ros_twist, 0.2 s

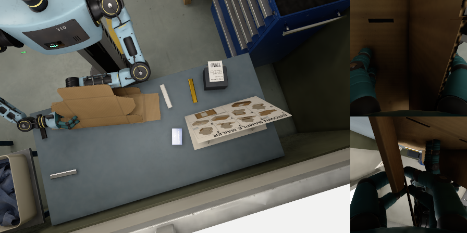R 382 -129 86, 9 97 -22, -96 3 -28, 0, tips 18 -15 128, 19 -1 124, -19 4 126, -19 -8 127. L 283 -43 12, 2 -1 -100, -98 20 -2, 112, tips 19 66 131, 19 -67 131, -19 -67 131, -19 66 131. Base. Camera 644 326 1110, -12 4 -99, 28 96 0

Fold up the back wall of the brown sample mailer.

right_twist: {linear: {x: -0.002, y: 0.002, z: -0.001}, angular: {x: 0.00, y: 0.00, z: 0.00}}
right_gripper: {position: 0.000}
right_thumb: {thumb_x: 0.000, thumb_y: 0.000, thumb_z: 0.000}
right_index: {index_x: 0.000, index_y: 0.000, index_z: 0.000}
right_middle: {middle_x: 0.000, middle_y: 0.000, middle_z: 0.000}
right_ring: {ring_x: 0.000, ring_y: 0.000, ring_z: 0.000}
left_twist: {linear: {x: -0.002, y: 0.000, z: 0.001}, angular: {x: 0.00, y: 0.00, z: 0.00}}
left_gripper: {position: 0.101}
left_thumb: {thumb_x: 0.000, thumb_y: 0.000, thumb_z: 0.000}
left_index: {index_x: 0.000, index_y: 0.005, index_z: -0.002}
left_middle: {middle_x: 0.000, middle_y: 0.000, middle_z: 0.000}
left_ring: {ring_x: 0.000, ring_y: 0.000, ring_z: 0.000}
cmd_vel: {linear: {x: 0.000, y: 0.000}, angular: {z: 0.00}}
